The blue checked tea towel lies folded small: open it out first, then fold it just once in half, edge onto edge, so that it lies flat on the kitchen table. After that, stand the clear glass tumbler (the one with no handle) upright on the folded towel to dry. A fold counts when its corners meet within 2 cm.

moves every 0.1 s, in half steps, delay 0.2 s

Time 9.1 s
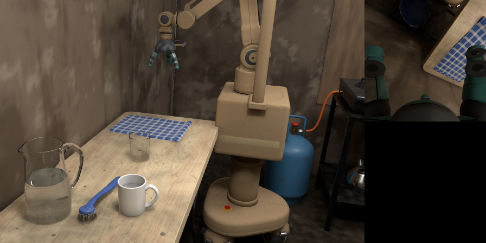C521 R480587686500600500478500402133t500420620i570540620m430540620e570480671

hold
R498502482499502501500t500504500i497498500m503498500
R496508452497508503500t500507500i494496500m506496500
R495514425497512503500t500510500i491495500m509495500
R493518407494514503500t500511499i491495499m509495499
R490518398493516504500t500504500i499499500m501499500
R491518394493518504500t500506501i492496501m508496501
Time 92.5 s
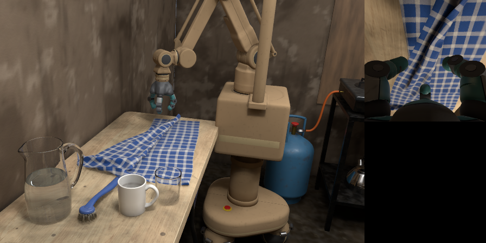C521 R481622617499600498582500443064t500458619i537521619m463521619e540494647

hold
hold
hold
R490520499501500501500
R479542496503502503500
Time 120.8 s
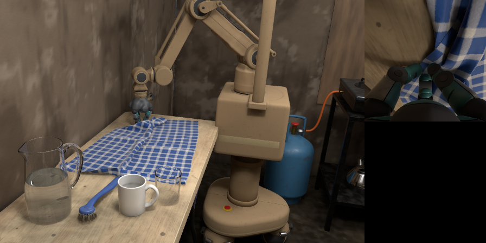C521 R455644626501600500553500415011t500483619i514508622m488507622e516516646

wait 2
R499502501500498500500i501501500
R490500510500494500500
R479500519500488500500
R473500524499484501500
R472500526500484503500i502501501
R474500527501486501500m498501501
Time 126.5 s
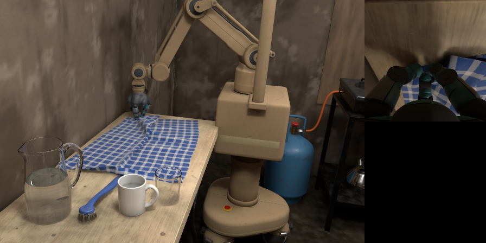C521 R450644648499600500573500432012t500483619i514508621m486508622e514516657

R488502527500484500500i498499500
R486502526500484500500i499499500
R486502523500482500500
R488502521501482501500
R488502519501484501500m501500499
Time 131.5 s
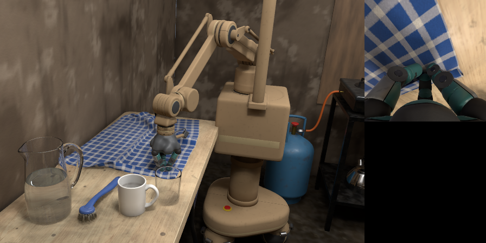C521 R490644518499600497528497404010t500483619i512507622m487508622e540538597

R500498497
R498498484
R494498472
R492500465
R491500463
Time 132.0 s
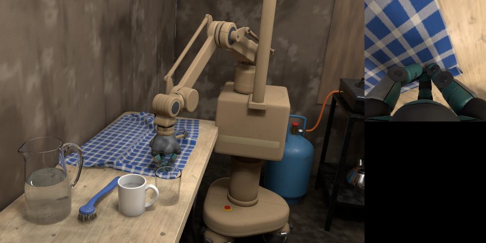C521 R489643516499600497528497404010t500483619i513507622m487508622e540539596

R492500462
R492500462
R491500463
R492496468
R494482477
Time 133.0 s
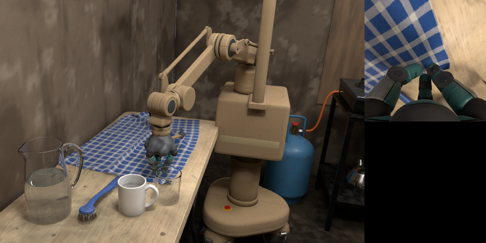C521 R487637504499600497528497404010t500483619i513507622m487508622e540550592

R510484521
hold
hold
hold
R516502524503500500500
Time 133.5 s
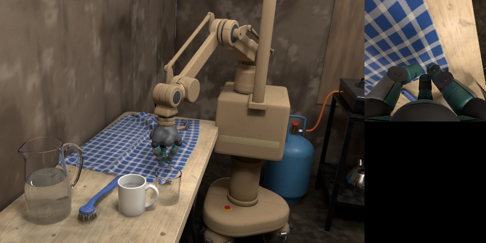C521 R490633510499600496528497404010t500483619i513507622m487508622e542537596

R533504546
R543504562503500497500
R543508562504500496500
R530522546
R519534527
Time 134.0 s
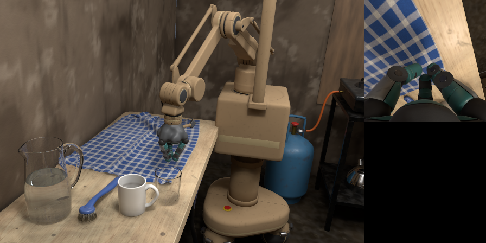C521 R497634520500600498528498404010t500483619i513507622m487508622e544529599

R509540511
R504538504
R501522501
R500508500
hold
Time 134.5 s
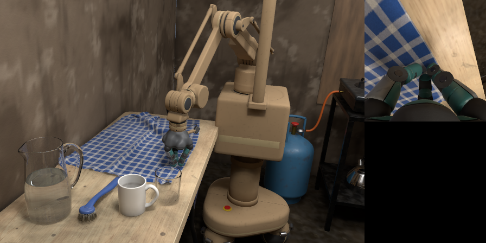C521 R500643525500600499528499404010t500483619i513507622m487508622e544529599

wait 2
R500500500
R500504500
R500506500
R501504501
R501504501
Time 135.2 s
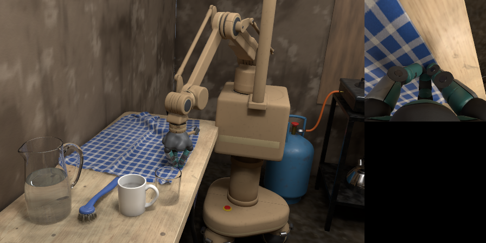C521 R500644525501600499528499404010t500483619i513507622m487508622e544531598

R501504501
R500500500i502501501
hold
hold
Ri503501501
hold
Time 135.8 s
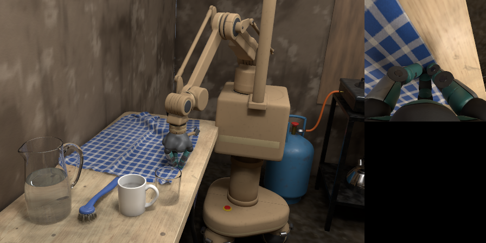C521 R500644525501600499528499404011t500483619i513507622m487508622e544531598

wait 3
R503502500i502501501m498501501
R514500500501498501500
R527500498501496501500
R534500497500496500500m498501501
R535502498500496500500
R535502498501496499500
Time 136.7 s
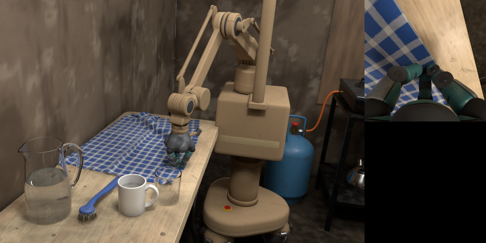C521 R504644525500600500529500404011t500483619i512507621m486508622e546529597

R537502497501496499500
R534502497500496500500
R530502498500496500500
R518502498
Rm499500500
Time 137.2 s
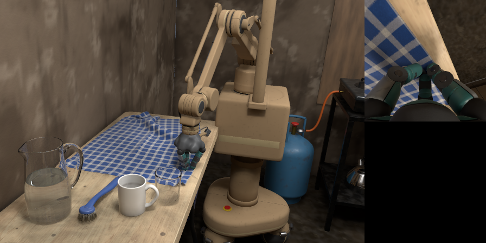C521 R513644524499600500532500405012t500483619i513507622m486508622e550527596

hold
hold
hold
Rm499501500
R500488500t500496500i505503499m496502501
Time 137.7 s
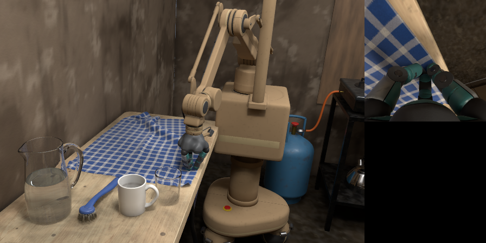C521 R514644524500600500533500406011t500483619i513507622m486508622e550527596

R500460500t500492500i509505498m490506500
R495438511t500489500i511507498m489507498
R486434531500504500500t500488500i514508499m487508499
R474450556500508500500t500488500i514508500m488507498
R462472580500510500500t500488500i513508500m489506499
R455490595500512500500t500488500i512507500m489506499
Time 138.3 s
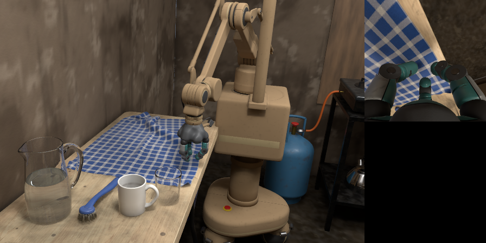C521 R512632528500600500531500405035t500471619i523513619m475514621e551517603

R452496601500512500500i509505500
R452496601501512501500
R452496601503512500500
R452496601501514499500
R452496601500514500500
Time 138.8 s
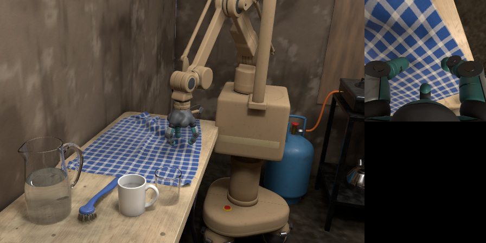C521 R500630552499600500521500402063t500458619i536521619m464521620e545508615

R452496601501512501500
R453496600501512501500
R453496600501512499500
R452496601501514499500
R452496601501514501500
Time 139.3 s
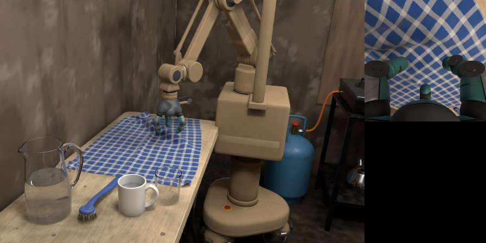C521 R489629576500600500511500401064t500458619i537521619m463521620e540504625

R453496600501512501500
R453496600501512501500
R452496601501512501500
R452496601501514501500
R453496600501514499500
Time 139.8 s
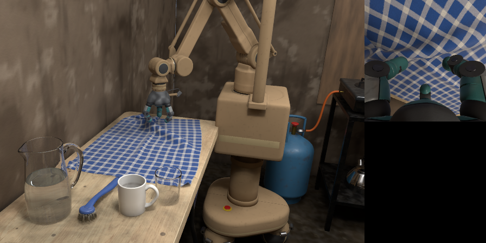C521 R477628603500600500499500400064t500458619i537521619m463521620e535501637

R452496598501512499500
R451496600501512501500
R452496601501512501500
R453496600501514501500
R453496597501512501500
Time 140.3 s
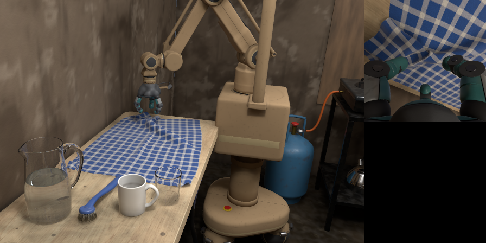C521 R463627632500600500487500401064t500457619i537521619m463521620e528501653

R455496595501512501500
R460496584500510500500
R468498564500508500500
R481498540501506501500
R493498516
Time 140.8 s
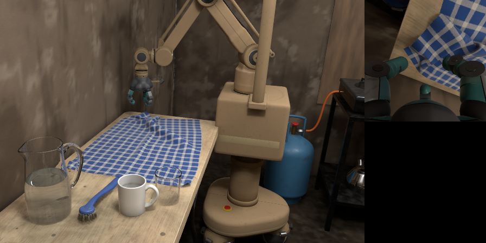C521 R452627656500600500477500403064t500457619i537521619m463521620e524503663

hold
hold
R500500500
R499502501500498500500t500501500i499499500m502499500
R489514503499490499500i499500500m501500500
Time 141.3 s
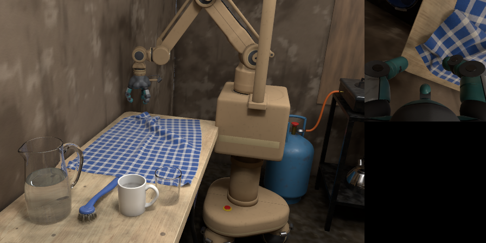C521 R450627659500600500475500403064t500458619i537521619m463521620e524504664

R477528506497482500500t500505499i493496498m507496498
R470538508497478500500t500501500i499500500m501499500
R472540506497478500500t500501500i499499500m501499500
R479542505499484501500t500507498i491495497m509495497
R487544502499490501500t500501501i500500501m500500501
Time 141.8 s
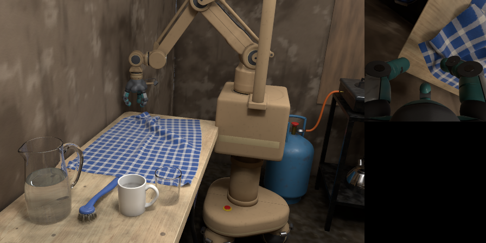C521 R446633660500600499487499401058t500460619i534519619m466519619e519508665

R500540500t500502499i497498499m503498499
R511534497t500498501i503502501m497502501
R524520495i502501501
R531506494
R537500494
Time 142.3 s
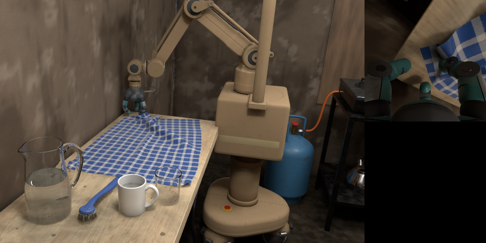C521 R445643660500600498494498400053t500462619i532518619m468518619e513516665

R534500494
R521500495
hold
hold
hold
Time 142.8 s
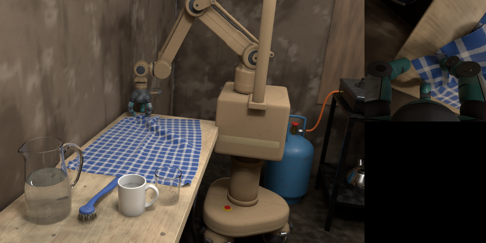C521 R452644659499600498494498400055t500462619i533519620m467519619e514514664

R500500500
R500502500
R500504500
R500504500
R500504500
R500504500
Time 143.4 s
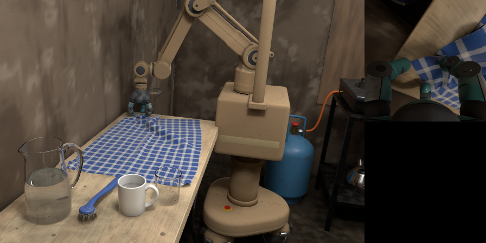C521 R452644659500600498494498400055t500462619i533519620m467519619e514515664

R500506500
R500500500
hold
Ri501501500
hold
hold
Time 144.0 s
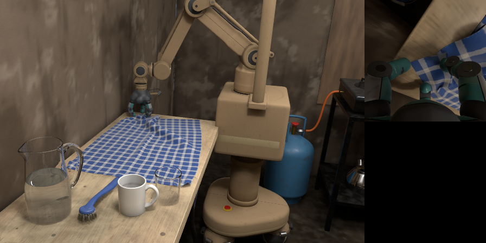C521 R452645659500600498494498400055t500462619i533519619m467519619e514515664

hold
Rt500501500
R500500497t500504500i497498500m503498500
R501500496t500508500i494496500m506497500
R500500494t500510500i491495500m509495500
Rt500511500i490494500m510494500
R500500497t500507500
R500500497t500507497i491495496m509495496
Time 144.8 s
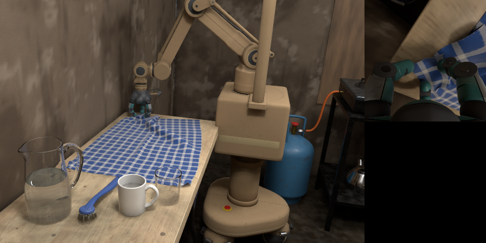C521 R452645658500600498494498400039t500471620i526515619m474515620e514515663

R500500494t500514492i483490488m517490488
Rt500518488i479488482m521488482
R500498497t500514491i484491486m516491486
R500498497t500507496i492495494m508495494
R501500496t500503499i497498499m504498498
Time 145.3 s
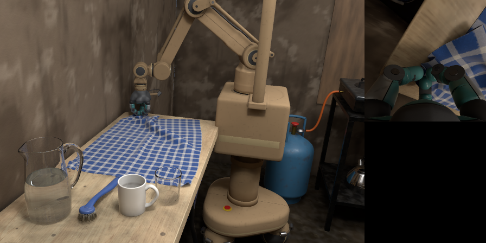C521 R452645657500600498494498400000t500488611i508505608m492505609e514515663

Rt500502500i498499500m503498499
Ri499499500m502499499
R500498500t500500501i500500501m501500500
Rt500499502i501501502m499501502
Rt500498502i502501503m498501502
R500496500t500504498i496498497m505497497
R500494500t500508494i491495491m510494491
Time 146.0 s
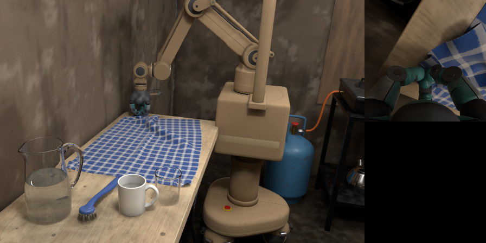C521 R452645656500600498494498400003t500487614i510506612m490506613e514515662

Rt500494505i508504508m492504508
Rt500495506i505503510m495503510
Rm496502509
Rt500501503i500500504
Rt500503501m503498499
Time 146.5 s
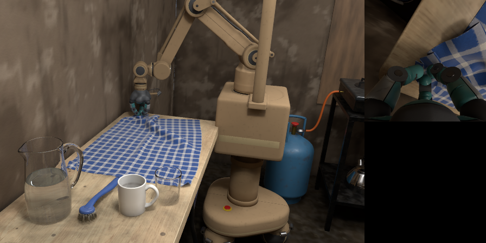C521 R452644656500600498494498400011t500485618i514508620m486508621e514514662

Rt500505501i497498499
Rt500505499
Rt500505498
Rt500505497
hold
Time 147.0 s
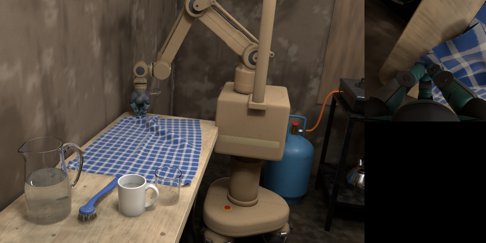C521 R452644656500600498494498400005t500490619i512507621m488507621e514514662

Rt500502499
Rm497502502
Ri503502502
hold
Rt500499500i499500499m501499499
R500498500t500507495i488493492m512493492
R501494499t500513490i480488483m521488483
R503490497t500517486i477487478m523487478
R503482494t500518486i478487478m522487478
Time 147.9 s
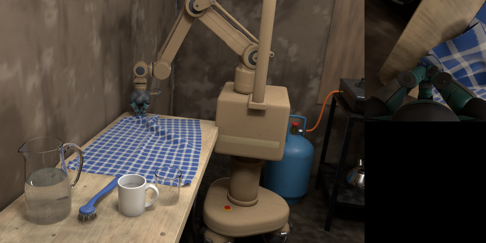C521 R452644656500600498494498400000t500492618i509505620m491505620e514514662

R503476491t500518485
R504470490
R504468490t500519483i478487476m522487476
R504468490
R504472493t500518485
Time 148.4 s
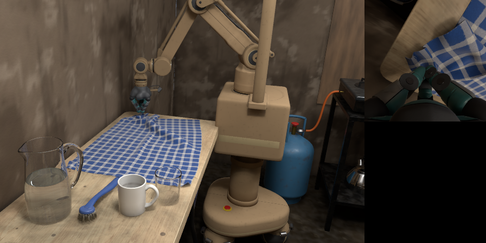C521 R452637654500600498494498400000t500493618i508505619m492505619e518510662

R503482494
Rt500514489i483490484m517490484
Rt500509493i489494491m511494491
Rt500503497i497498497m503498497
R500500503t500500499i501500500m499500500
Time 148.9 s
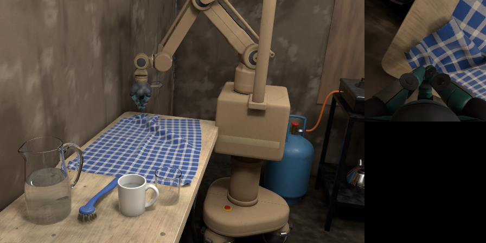C521 R453634653500600498494498400000t500493618i508505619m492505619e521507661

R499504504500496500500t500492502i507504502m493504502
R494510506500492500500t500478505i521512504m479512504
R493514507500490500500t500466502i527516501m473516501
R493514507500490500500t500472500i526515499m474515499
R494512506500490500500t500483498i519511498m481511498
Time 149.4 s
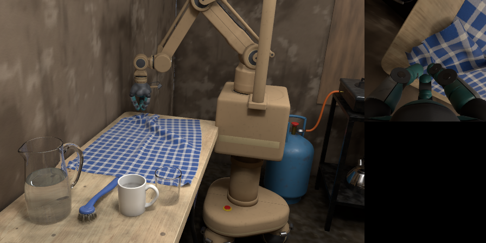C521 R452635654500600498497498400018t500480621i516510622m484510622e520508662

R494512506500490500500t500491498i510506498m490506498
R494514506500490500500t500496499
R493514507500490500500
R494516506500492500500
R497516503
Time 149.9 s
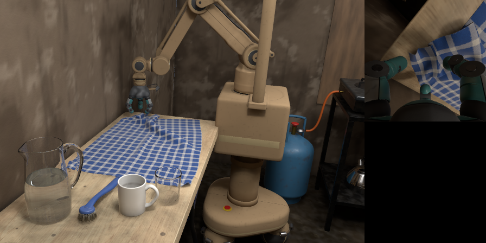C521 R450639655500600498506498400067t500456620i538522620m462522620e517511662

R499518501t500501500i499500500m501500500
R500516500
hold
R501502501
hold
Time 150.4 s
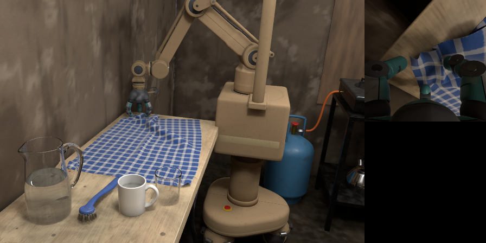C521 R450643656500600498509498400067t500456620i538522620m462522620e514515662

R500500500
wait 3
R500502500
R500504500
R500504500
R500504500
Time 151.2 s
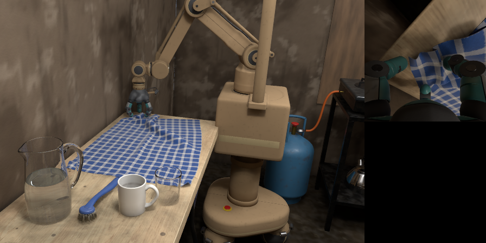C521 R450644656500600498509498400066t500456620i538522620m462522620e514515662

R501504501
R501506501
R500506500
R500500500
hold
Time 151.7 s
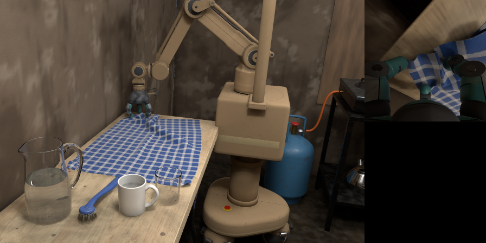C521 R450645656500600498509498400066t500457619i538522620m462522620e513516662

hold
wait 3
R501500499t500501500i498499500m502499500
R500500497t500505500i495497500m505497500
R500500497t500508500i493496500m507496500
R500500497t500511500i491495500m509495500
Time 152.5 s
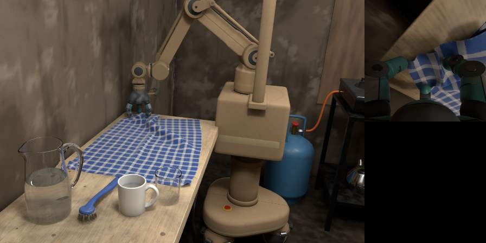C521 R450645656500600498509498400064t500458620i536521620m464521620e513516662

Rt500512500i490494500m510494500
R501500496t500512500i489494500m511494500
Rt500507500i494496499m506496499
Rt500508496i489494494m511493494
R501500499t500514492i481489487m519489487
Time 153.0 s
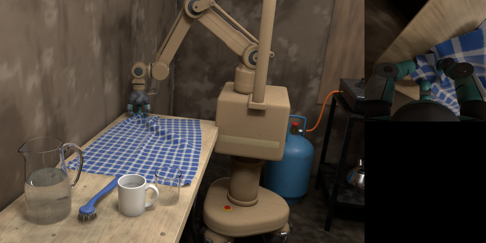C521 R450645655500600498509498400038t500472620i526515620m474515620e513516662

Rt500517489i478487482m522487482
R500498497i484491487m516491487
R500498497t500506496i492495493m508495494
R500500497i493496495
R501500499t500505497m506496495
